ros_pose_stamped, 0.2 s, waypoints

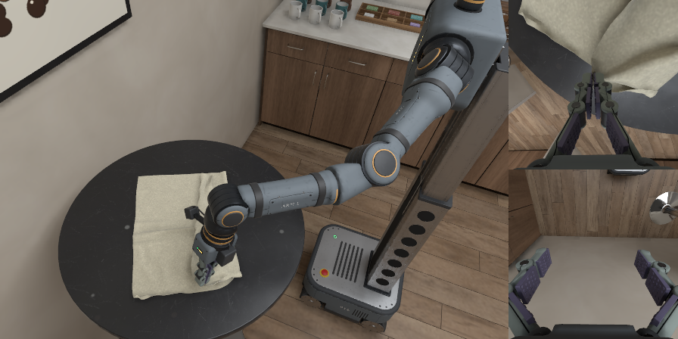R 402 -336 1417, 0 0 -100, 0 100 0, 106. L 436 759 1143, 16 22 -96, -41 -87 -27, 1. Camera 223 1088 1908, 22 -65 -73, -93 -38 5
right_pose: {position: {x: 0.4022, y: -0.3356, z: 1.4175}, orientation: {x: 0.000, y: -1.000, z: 0.001, w: 0.001}}
right_gripper: {position: 0.1059}
left_pose: {position: {x: 0.4365, y: 0.7594, z: 1.1432}, orientation: {x: -0.966, y: 0.219, z: -0.054, w: 0.128}}
left_gripper: {position: 0.0014}

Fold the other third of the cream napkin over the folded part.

right_pose: {position: {x: 0.4022, y: -0.3358, z: 1.4174}, orientation: {x: 0.000, y: -1.000, z: 0.001, w: 0.000}}
right_gripper: {position: 0.1060}
left_pose: {position: {x: 0.4399, y: 0.7706, z: 1.1256}, orientation: {x: -0.961, y: 0.227, z: -0.063, w: 0.147}}
left_gripper: {position: 0.0000}
